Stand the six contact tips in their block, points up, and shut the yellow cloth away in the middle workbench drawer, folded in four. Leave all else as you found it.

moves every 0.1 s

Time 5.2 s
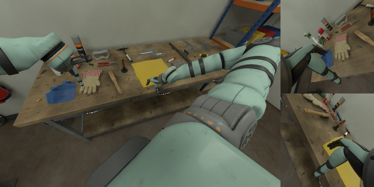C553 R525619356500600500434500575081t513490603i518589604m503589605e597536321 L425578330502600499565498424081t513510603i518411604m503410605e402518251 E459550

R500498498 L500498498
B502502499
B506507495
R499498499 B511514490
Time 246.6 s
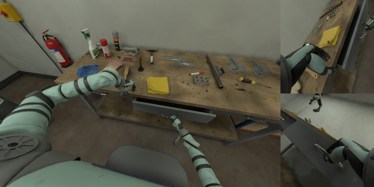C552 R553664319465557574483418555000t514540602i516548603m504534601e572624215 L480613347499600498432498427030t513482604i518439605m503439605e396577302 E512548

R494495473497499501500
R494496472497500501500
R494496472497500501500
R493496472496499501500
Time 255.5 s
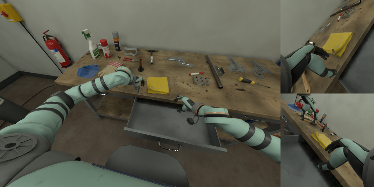C551 R552614321472593523484472595047t512510605i518569606m503569605e623582240 L497615358514599498449505414046t513490604i518431605m503431605e411584308 E512548

R493497544494501499500 L519502512500492495500
R492499543495501499500 L520502512500492495500
R491500541495501499500 L520503512501493495500
R491501539495501499500e480492538 L520504511501493495500
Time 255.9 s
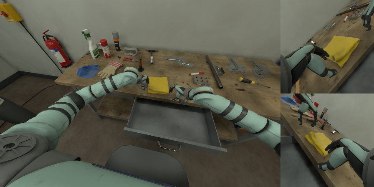C551 R549615341474595515485481597047t512510605i518569606m503569605e615580259 L506617363521598499460508409046t513490604i518431605m503431605e420587309 E512548

R491502540495501499500 L520506510500494496500
R490504541495500500500 L518509509500496497500
R491507539496500500500 L515511509501497497500
R496511529498501499500 L511510507501498498500
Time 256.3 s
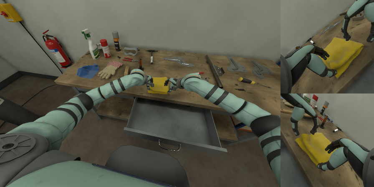C551 R545618358474596507485489598047t512510605i518569606m503569605e604577274 L514623368526597500466509406046t513490604i518431605m503431605e429590310 E512548

R499512518 L508507504
R501508508
L501499498
hold
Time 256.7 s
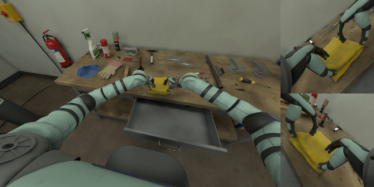C551 R545621362475596507485489598047t512510605i518569606m503569605e600578277 L515624368526597501466510406046t513490604i518431605m503431605e432591310 E512548

hold
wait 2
R499499499
hold
R499498498
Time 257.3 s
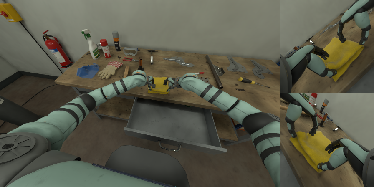C551 R545621362475596508486488598047t512510605i518569606m503569605e600578277 L515624368526597501466510406046t513490604i518431605m503431605e432591310 E512548

hold
hold
hold
R498506502 L500506500
R497513504 L500513500
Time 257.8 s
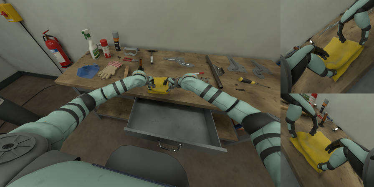C551 R545622362475596508485489598047t512510605i518569606m503569605e599579278 L515625369526597501466510406046t513490604i518431605m503431605e432591309 E512548

R498514503 L499514500
R500512501 L499512499
R499509500 L499509499
R500506499 L500506499
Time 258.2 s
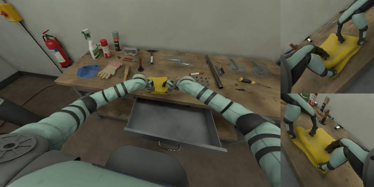C551 R545628364475596508485489598046t512510605i518568605m503568605e597581278 L515631369526597501466510406046t513490604i518431605m503431605e433593308 E512548

R500504499 L500504499
L499503499
R500503500m500500501
hold
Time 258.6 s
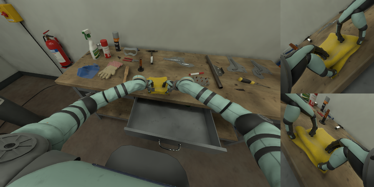C551 R545629364475596508485488598046t513510604i518569605m504568605e597582279 L515633369526596501466510406047t513490604i518431605m504431605e433594308 E512548

hold
R499503500t500502500i500497500m500498501 L500501501500500500500t500497500i500503500m500503500
R499503502502500500500t500505500i500495500m500495500 L501501502501500500500t500494500i500505500m500505500
R498504503503500500500 L501501504502500500500i500505500
R498504504503500500500i500495500m500495500 L501501505503500500500i500505500m500504501
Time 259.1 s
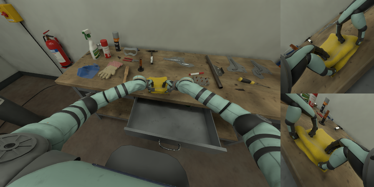C551 R544629366475596511485485598039t513513604i518564606m504564605e596582279 L516632371526596504466513407037t513485604i518435605m504435604e433594309 E512548

R499504505504500500500t499504500i500494500m500495500 L501501504503499500500t499496500i500505500m500504501
R499504505504500499500t499504500i500494500m500496500 L501501504504499500500i500504500m500503501
R499504505505500499500i500494500m500496501 L501501505505500499500t499496500i500504500m500504501
R499504505506500500500t499503501i500494500m500496501 L501501505505500499500t500496500i500504500m500504501
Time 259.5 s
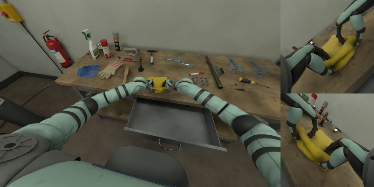C551 R544629368475595517485479597029t514516604i518557606m504558605e595584279 L517632373527596511467520408028t513482604i518441605m504441605e434595308 E512548

R498503504506500500500t499503501i500494500m500496501 L501501505506500500500t500496500i500504500m500504500
R498503504506500499500t499503500i500494499m500496500 L501501504506500500500t500496500i500504500m500504500
R499504504505501499500t499505500i500493500m500495500 L501501504505500499500t500496500i500504500m500504500
R499504503504501500500t498505500i500494500m500495500 L501501504t499496500i500504500
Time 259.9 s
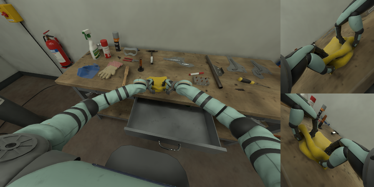C551 R544629369476594525485471595021t515519604i518552606m504553605e594587278 L517632375528594518467527410020t514478604i518446605m504446605e434596307 E512548

R499504501502500500500i500494500m500495500 L500501502501500500500t499496500i500504500m500504500
R500504501t498499500i500492499m500494500 L500501501t499496500i500504500m500504500
Ri500491499 Lt499495500i500504500
Ri499491498m500493499 Lt499494500i500505500m500505500
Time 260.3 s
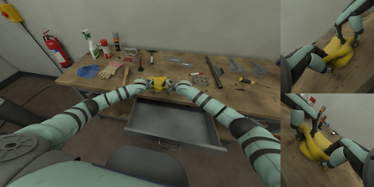C551 R544629370476594526485470594018t514518605i519548607m504550606e594587277 L517632375528594519467528410015t513476605i518449606m504448605e435596307 E512548

Rt498504499i499495498m500497498 Lt499494500i500506500
Rt499509499i499493497m500496498 Lt499498500i500507500m500506500
Rt499513497i499491496m500496497 Lt499498499i500508499m500501499
Rt499513498m500495498 Li499509498
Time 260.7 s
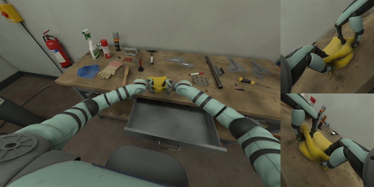C551 R543629370476594526485470594016t514520604i518546606m504549605e594587277 L517632375528594519467528410014t513477606i519452607m504449606e435596307 E512548

Lt500492498i499506498m500504498
Lt500487497i499507497m500505499
Rt500515497i499489496m500494498 Lt501482495i499511496m500507498
Rt501523493i499483493m500491496 Lt502474491i498516493m500509496
Rt502528490i498479491m501489495 Lt503469487i498520490m500511495
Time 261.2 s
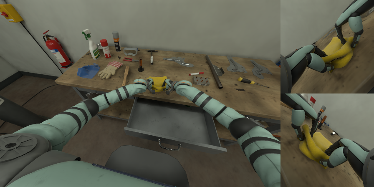C551 R543629370476594526485470594013t514522604i514545606m503548605e594587277 L517632375528594519467528410009t512474605i515453606m503450605e435596307 E512548

Ri500479490m501489495 Li499520490m500511495
Rt502528490 L499501500
R501501499t501528489m500489495 L499498500
R501497499i499480490 L499494499
